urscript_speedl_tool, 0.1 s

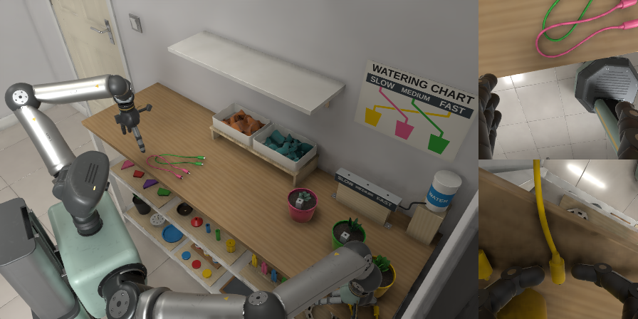R 308 1102 542, 4 98 19, -98 0 20, 26, tips 0 -23 129, 23 102 129, 0 21 131, -23 102 130. L -446 939 1158, 0 100 0, 53 0 -85, 126, tips 0 76 145, 23 -74 147, 0 -74 147, -23 -74 147. Base. Camera 1107, -2 68 74, 100 3 0

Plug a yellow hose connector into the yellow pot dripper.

speedl(in_tool([0.001, 0.001, 0.012, 0.00, 0.00, 0.00]), a=5) # right
rq_move(203) # right
set_thumb([0.000, 0.000, 0.000]) # right
set_index([0.000, 0.000, 0.000]) # right
set_middle([0.000, 0.000, 0.000]) # right
set_ring([0.000, 0.000, 0.000]) # right
speedl(in_tool([0.000, 0.000, 0.000, 0.00, 0.00, 0.00]), a=5) # left
rq_move(0) # left
set_thumb([0.000, 0.000, 0.000]) # left
set_index([0.000, 0.000, 0.000]) # left
set_middle([0.000, 0.000, 0.000]) # left
set_ring([0.000, 0.000, 0.000]) # left
set_base([0.000, 0.000, 0.00])
